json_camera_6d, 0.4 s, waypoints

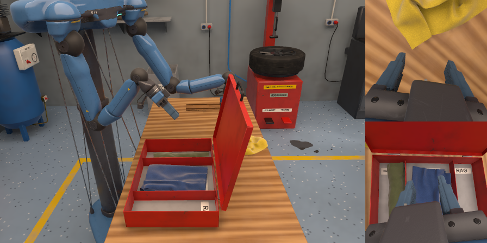R -32 -29 1216, 67 72 16, 4 18 -98, 42. L 267 -28 1595, 9 92 38, -86 26 -43, 72. Base. Camera 834, -4 -89 -45
{"right": {"position": [-0.032, -0.029, 1.216], "rotation": [0.737, -0.669, -0.092, 0.040, 0.179, -0.983], "gripper": 0.042}, "left": {"position": [0.267, -0.028, 1.595], "rotation": [0.496, 0.295, -0.817, -0.864, 0.262, -0.430], "gripper": 0.072}, "base": [0.000, 0.000, 0.000]}

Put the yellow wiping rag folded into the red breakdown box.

{"right": {"position": [-0.032, -0.029, 1.216], "rotation": [0.738, -0.669, -0.092, 0.040, 0.179, -0.983], "gripper": 0.042}, "left": {"position": [0.298, 0.008, 1.616], "rotation": [0.076, 0.411, -0.908, -0.995, 0.092, -0.041], "gripper": 0.063}, "base": [0.000, 0.000, 0.000]}
